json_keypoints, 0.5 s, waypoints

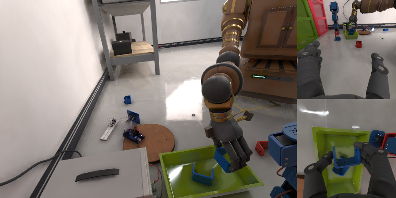R 693 -68 96, -2 27 -96, 59 78 21, 62, tips 0 -40 145, 23 26 145, 0 40 147, -23 38 147. L 367 328 137, 71 -70 -7, -70 -71 -10, 126, tips 0 76 145, 23 -74 147, 0 -74 147, -23 -74 147. Camera 1078 -46 493, -66 -59 -46, -62 78 -10
{"right": {"points": [694.8, -100.2, 211.1, 668.6, -99.7, 87.1, 716.7, -36.0, 104.1], "thumb": [0.0, -39.7, 144.8], "index": [23.0, 25.9, 144.7], "middle": [0.0, 39.6, 146.7], "ring": [-23.0, 38.4, 146.6]}, "left": {"points": [281.2, 411.8, 145.6, 315.4, 276.5, 129.9, 417.9, 379.5, 144.6], "thumb": [0.0, 75.7, 144.9], "index": [23.0, -74.1, 146.5], "middle": [0.0, -74.1, 146.5], "ring": [-23.0, -74.1, 146.5]}}

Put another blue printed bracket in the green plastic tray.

{"right": {"points": [696.1, -102.0, 164.4, 674.0, -95.5, 42.1, 713.3, -43.6, 55.8], "thumb": [0.0, -20.5, 141.7], "index": [23.0, 25.5, 144.8], "middle": [0.0, 24.1, 144.8], "ring": [-23.0, 24.9, 144.6]}, "left": {"points": [281.2, 411.9, 145.6, 315.5, 276.5, 129.9, 417.9, 379.7, 144.6]}}
